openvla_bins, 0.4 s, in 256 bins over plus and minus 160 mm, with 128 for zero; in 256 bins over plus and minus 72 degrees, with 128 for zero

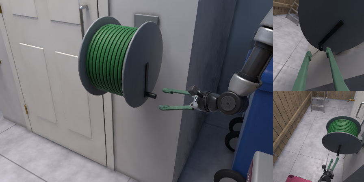R 112 32 857, -71 -2 70, 23 -95 21, 53. Camera 1253, 2 -88 -47

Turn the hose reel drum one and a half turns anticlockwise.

129 124 134 122 122 145 141
